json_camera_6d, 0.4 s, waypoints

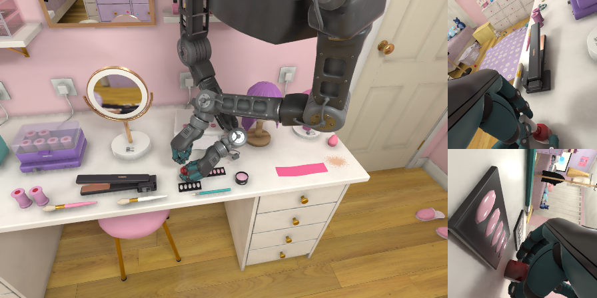R -139 82 964, -90 22 37, -15 65 -75, 37, tips 15 21 124, 23 73 125, 6 73 125, -10 40 66. L -141 33 922, -5 75 67, 76 -41 51, 3, tips 14 -37 124, 25 -56 126, 6 -54 124, -10 -43 55. Base. Camera 730, 4 -75 -66
{"right": {"position": [-0.139, 0.082, 0.964], "rotation": [0.402, 0.730, 0.553, -0.147, 0.647, -0.748], "gripper": 0.037, "thumb": [0.015, 0.021, 0.124], "index": [0.023, 0.073, 0.125], "middle": [0.006, 0.073, 0.125], "ring": [-0.010, 0.040, 0.066]}, "left": {"position": [-0.141, 0.033, 0.922], "rotation": [-0.654, -0.526, 0.544, 0.755, -0.409, 0.512], "gripper": 0.003, "thumb": [0.014, -0.037, 0.124], "index": [0.025, -0.056, 0.126], "middle": [0.006, -0.054, 0.124], "ring": [-0.010, -0.043, 0.055]}, "base": [0.000, 0.000, 0.000]}

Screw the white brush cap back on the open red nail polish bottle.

{"right": {"position": [-0.139, 0.082, 0.964], "rotation": [0.402, 0.730, 0.553, -0.147, 0.647, -0.748], "gripper": 0.025, "thumb": [0.015, 0.027, 0.124], "index": [0.023, 0.066, 0.125], "middle": [0.006, 0.065, 0.125], "ring": [-0.010, 0.040, 0.066]}, "left": {"position": [-0.142, 0.034, 0.923], "rotation": [-0.654, -0.527, 0.544, 0.755, -0.409, 0.512], "gripper": 0.000, "thumb": [0.018, -0.050, 0.120], "index": [0.021, -0.042, 0.120], "middle": [0.006, -0.053, 0.124], "ring": [-0.010, -0.043, 0.055]}, "base": [0.000, 0.000, 0.000]}
